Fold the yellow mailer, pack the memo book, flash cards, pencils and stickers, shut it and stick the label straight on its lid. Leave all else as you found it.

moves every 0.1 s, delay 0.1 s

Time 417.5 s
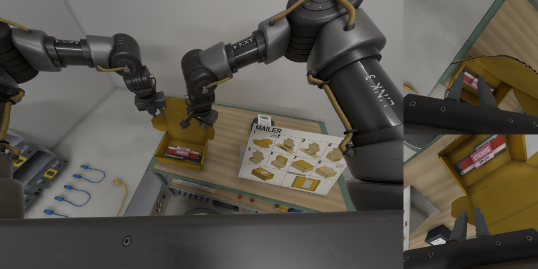C555 R504622345501597523414489549012e556525328 L450620359503599515597494521028e398533320 E499554

R511493496500498511500 L492485497489485492500e492487492
R510496497500499510500 L492485496489485492500
R510499499500499509500 L494484496489486492505
R509502499500499509500 L493485496489486492500
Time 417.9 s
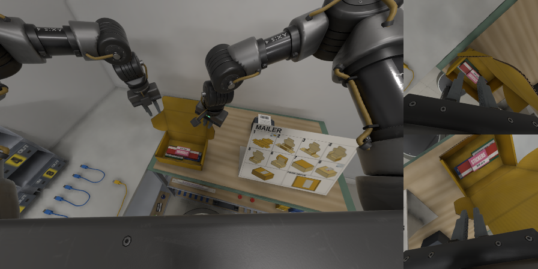C555 R508620344487596523415477548012e571526329 L447613358512599502590488542028e394529317 E499554

R509502500500499508497e531506499 L494486498489486492500
R509502500500499508505 L496489501489486492500
R509501500500499508500 L499490506489486493497e502498500
R510501500500499508500 L502492509489486493500
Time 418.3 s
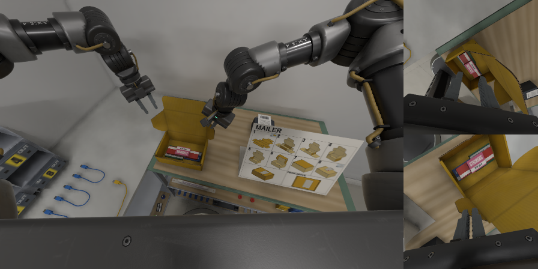C555 R511620344476594523417468546007e583529328 L446609358524597491579487560033e392530316 E499554

R510501501500499508500 L504491511490486493500
R510501501501499508500 L504492510490487493500
R509501501501499508500 L503492510490487493500e506502504
R508501500500499508503 L502492509490487492500
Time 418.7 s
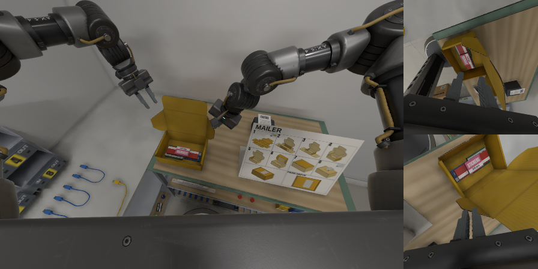C555 R515621344466591523421459545007e595533326 L447605362535592483565489575030e395530318 E499554

R508501501500499509493 L502492509490486492500
R509501500500498509500 L502492510490486493500e506503503
R509501500500498508500 L503491511490486493500
R509501500500499508500 L504490511490487493500
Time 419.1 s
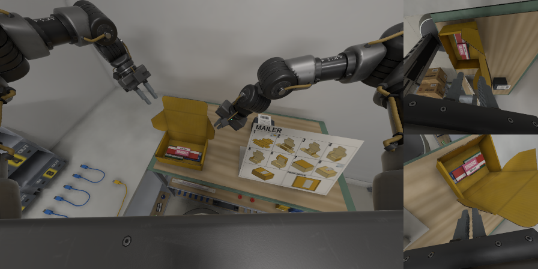C555 R518621345455587522425450543000e607539323 L448602366548585479549494587030e397531319 E499554

R509501500500499508500 L503491510490487492500
R507501500 L503495513490486493500
L504499516490486493500
L505501518490487493500
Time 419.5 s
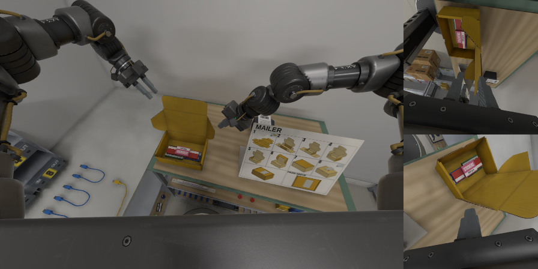C555 R521621345449583522428445543000e614543320 L450599371560577477532503595030e401535322 E499554

L505501518490487492500e516512509
L504500513493491495500
hold
hold
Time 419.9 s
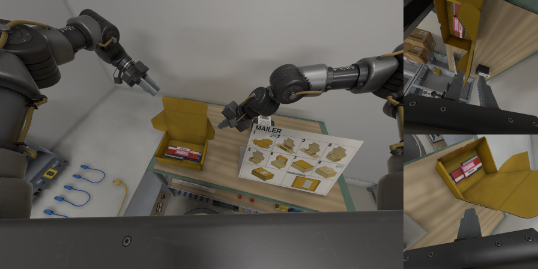C555 R521622345449583522428445543000e614544319 L451600376568570478521511597030e406539324 E499554

hold
hold
L504504498500500500503
L508507495
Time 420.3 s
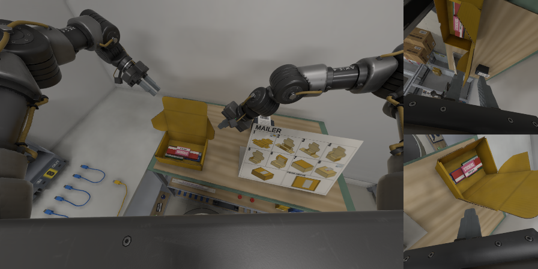C555 R521622345449583522428445543000e614544320 L452600376568571478521510597031e406539324 E499554

L511509492500501500497
L512509492500501499492
L513512493
L514514494
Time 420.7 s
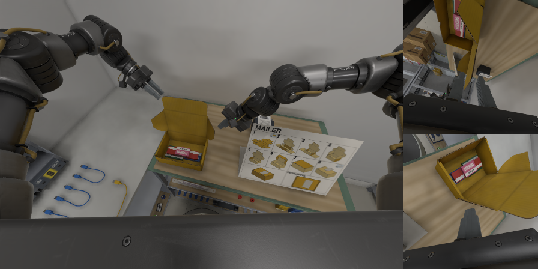C555 R521622345449583522428445543000e614544320 L456604373568570477522510597025e403543324 E499554

L514515495
L515515495500500500495
L515515495
L514514495
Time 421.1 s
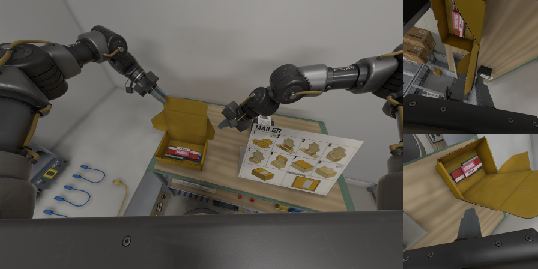C555 R521622345449583522428445543000e614543320 L462611371568570477522511597020e402549324 E499554

L509509497
hold
hold
hold
L500500499500500500496
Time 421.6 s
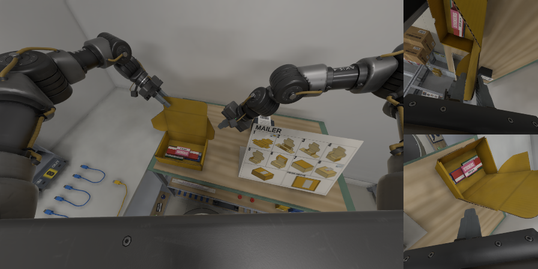C555 R521622345449583522428445543000e614543320 L464613370568570477522510597020e401551324 E499554

hold
L500500500500500500496
hold
L500500500500500500497
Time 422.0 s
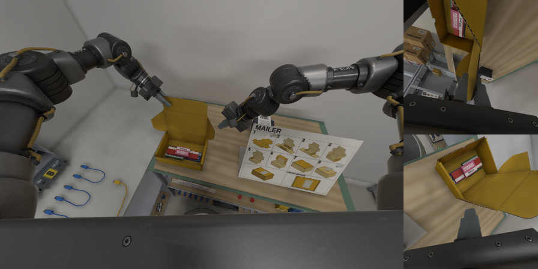C555 R521622345449583522428445543000e614543320 L464613370568570477522510597013e401551324 E499554

hold
L500500500500500500497
L500499500
L500499500500500500497
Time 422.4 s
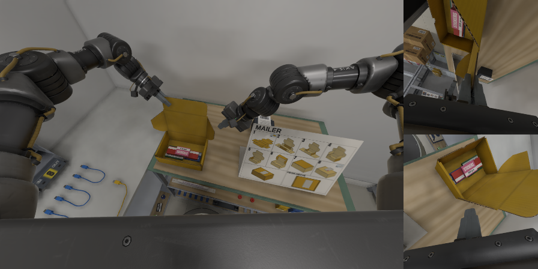C555 R521622345449583522428445543000e614543320 L464613370568570477522510597003e401551324 E499554

hold
hold
L500499499500500500506
hold
hold
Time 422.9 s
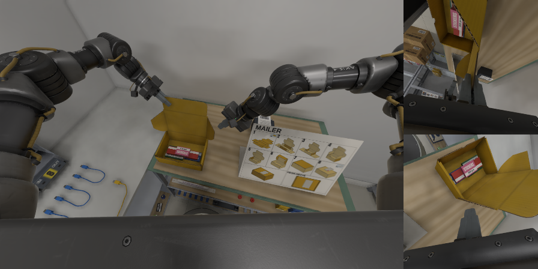C555 R521622345449583522428445543000e614543320 L464613370568570477522510597002e401551324 E499554

hold
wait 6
L501500499506500499500
L500500498513500498500
L499500496517500497500
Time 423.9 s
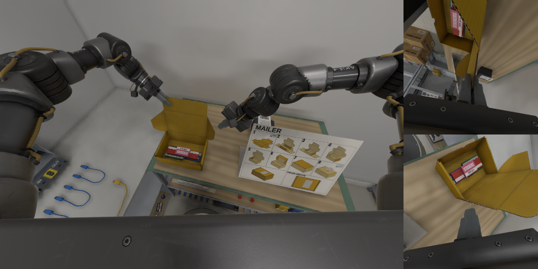C555 R521622345449583522428445543000e613543320 L465613370568571480522506597003e396553322 E499554

L498500495518500496500
L498500495518500496500
L499501496518500495500
L499501495518500495500
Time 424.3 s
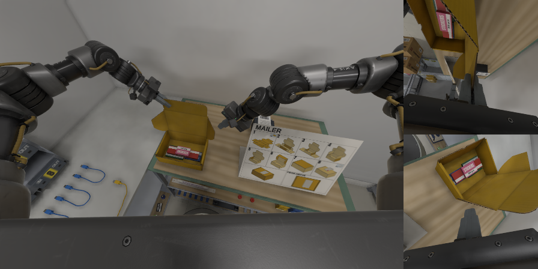C555 R521622345449583522428445543000e614544320 L464613368571570496522483596003e383559314 E499554

L499502495518500495500
L499502494518500495500
L499503495518500495500
L499503495518500495500
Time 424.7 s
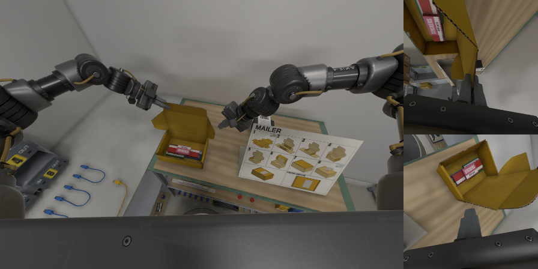C555 R521622345449583522428445543000e614544320 L464614366575565512520460589003e373565306 E499554

L499503496518500495500
L499504496518500495500
L499504497517500496500
L499503498512500497500e490508488
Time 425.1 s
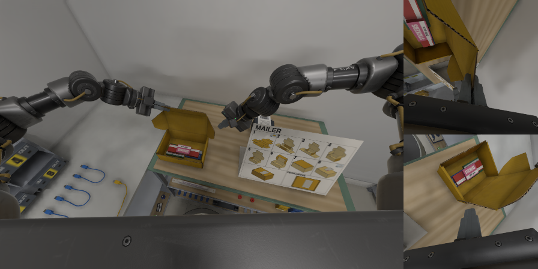C555 R521622345449583522428445543000e614543320 L463615364578557527517439577003e366571298 E499554

hold
hold
hold
hold
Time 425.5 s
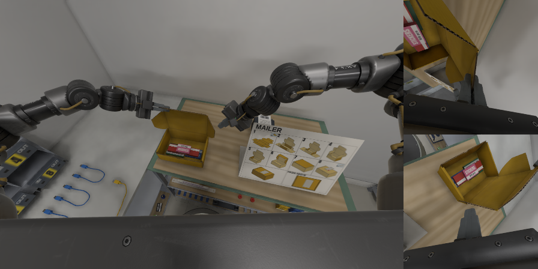C555 R521621345449583522428445543000e614543320 L463614364579553531516434573003e365570297 E499554

L500503498507500498500
L500504497513500497500
L499505496517500496500
L499506497517501496500
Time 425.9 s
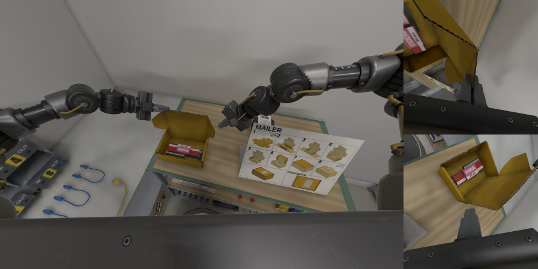C555 R521621345449583522428445543000e614543320 L463615363580548537515426565003e362574293 E499554

L500506497517501496500
L500506497517500496500
L500507497517500496500
L500507498517500496500
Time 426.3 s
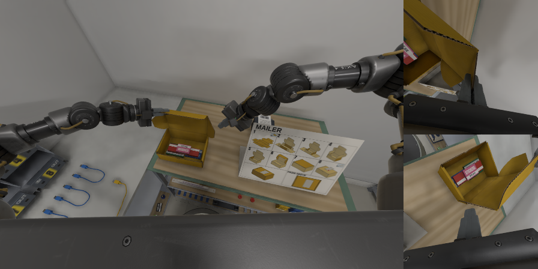C555 R521621345449583522428445543000e614543320 L463617362582534546511412547003e360581287 E499554

L500507498517500496500
L500507499517500496500
L500508499517500496500
L500508500517500496500
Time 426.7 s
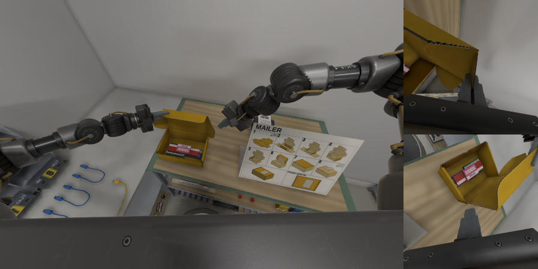C555 R521621345449583522428445543000e614543320 L462619361583518552506403525003e360589282 E499554

L500507499517500496500
L500507499516500497500
L500507500516500497500e509517498
L501507500515500497500
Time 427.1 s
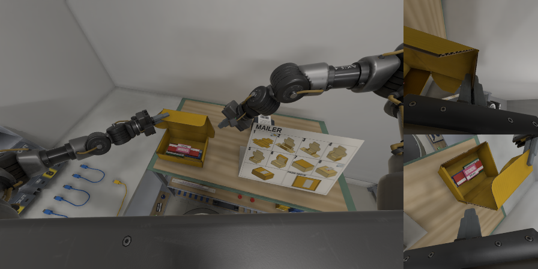C555 R521621345449583522428445543000e614543320 L462621361584502554501400502002e363597280 E499554

R500500500 L501505500511500498500
hold
hold
hold
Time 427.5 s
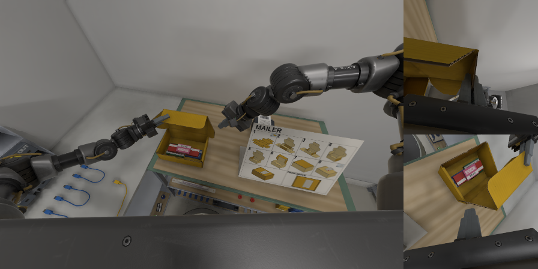C555 R521622345449583522428445543000e614543320 L462622361584493554498401490002e365600280 E499554

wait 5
L501500500496500500490
L501499501492500501500
L501498500490500502500
L500498500490500502500
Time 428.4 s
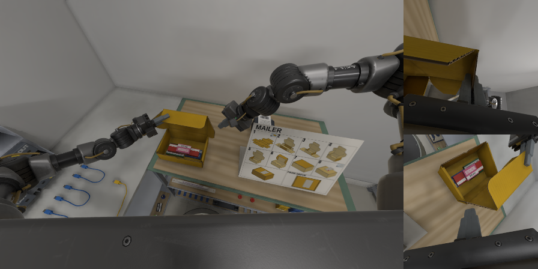C555 R521622345449583522428445543000e614543320 L462622361584497554499400496002e364597281 E499554

L500498500490500502500
L500498500489500502500
L501498500489500502500
L500498500490500502500
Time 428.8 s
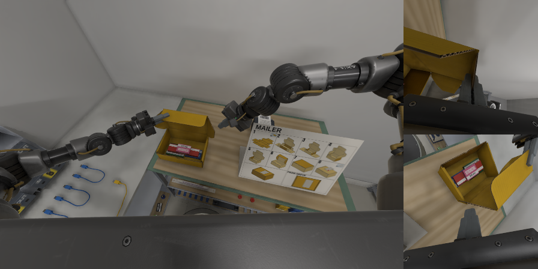C555 R521622345449583522428445543000e614543320 L462621361584507554502400510002e362593281 E499554

L501498501490501502500
R501500500501499500514 L501498501490501502500
R501500501504493499506 L501497500489501503500
R501500502507487497508 L500498500490500502500
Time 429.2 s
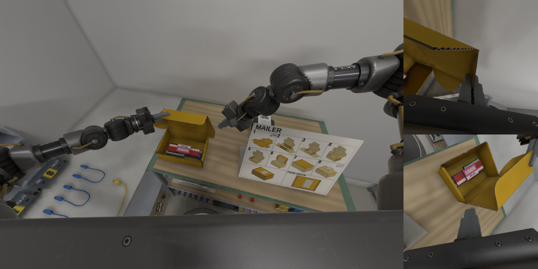C555 R521622345449583522428445541000e614543320 L462619362584517552505403523002e360589283 E499554

R502500503509484496500e500495499 L500498500490500502500
R503500503509483495507 L500498501490500502500
R503500503509482495500 L500498501489500502500e500485509
R502500502509482495503 L500498501489500502514
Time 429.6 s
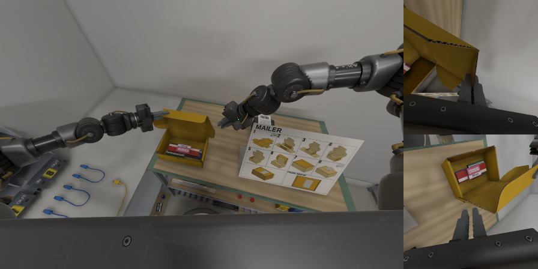C554 R522621346449584521418446518009e614541319 L462618362583526549508407536002e360584285 E499554

R502500503509483496500 L501498502490500502506
R502500503509483496503 L501497502490500502506
R502500503510482496500 L501496502490501502500
R502500502510482496503 L500496501490501503517
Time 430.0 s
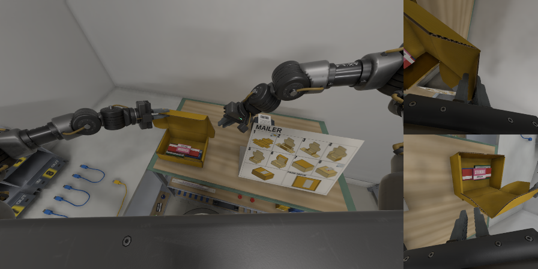C555 R522621347449584519414450491015e614541319 L463617362582535545511413549006e361579288 E499554

R503500502509483496500 L500495501489500503500
R503500502509483495503 L500495502487500503500
R503500502510483495500 L500497502490500502500
R502500502510482495503 L499497501
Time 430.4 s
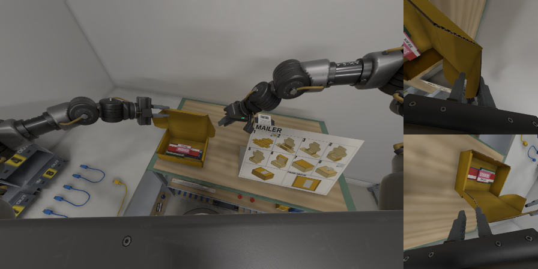C555 R523621348450585518416458465021e614540319 L463616363581545538514422562023e362575292 E499554

R503500502509483496500 L492495496
R502500502509483496503e498494500 L485491493501500500505
R502500502509483496500 L480489490
R502499502510482495503 L480488489
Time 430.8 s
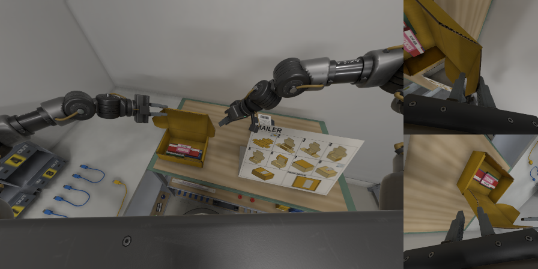C555 R524622349451585517425469442027e613538319 L459613361581546538514423563027e359573289 E499554

R503500503510482495500 L480488489
R503501503509483495504 L479490490499501501504
R502502504509483496500 L474495494495502506500
R500503505509483496504 L468499499491504511508
